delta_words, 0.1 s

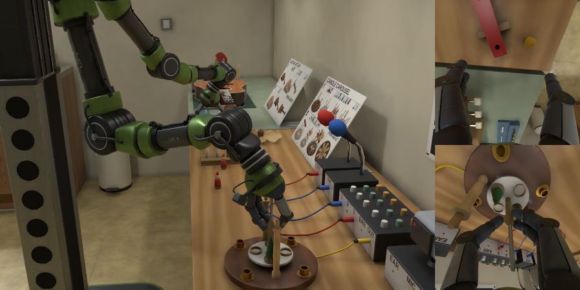R 108 465 857, 17 97 19, -72 -1 69, 13, tips 0 -15 145, 12 14 146, -12 15 146. L -43 525 1931, 0 100 0, -100 0 -7, 126, tips 0 75 145, 12 -74 147, -12 -74 147. Base. Camera 576, -1 31 95, 100 2 0

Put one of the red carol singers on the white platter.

R right 0 open 6t500496500i500503500m500503500 L right 0 tipaway 0 B500500500
